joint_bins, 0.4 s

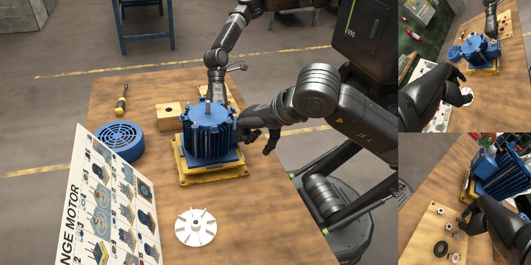R joints 74 40 -101 86 107 -37 -49, 468 -114 23, 0 0 -100, 18 98 0, 3, tips 15 34 124, 16 60 126, 7 44 67, -10 42 60, -22 40 54. L joints 50 50 -25 96 82 -87 -27, 494 283 243, 0 0 -100, -57 82 0, 22, tips 15 -21 124, 15 -72 125, 6 -44 74, -10 -40 66, -21 -39 59. Torso joints 306. Base. Camera 720 756 702, -15 -76 -64, -98 20 -1

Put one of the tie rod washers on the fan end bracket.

139 132 126 138 128 124 137 0 128 128 128 128 128 128 128 128 128 128 128 128 128 128 128 127 128 128 128 128 129 128 58 128 128 128 128 128 128 128 128 128 128 128 128 128 128 128 129 128 128 128
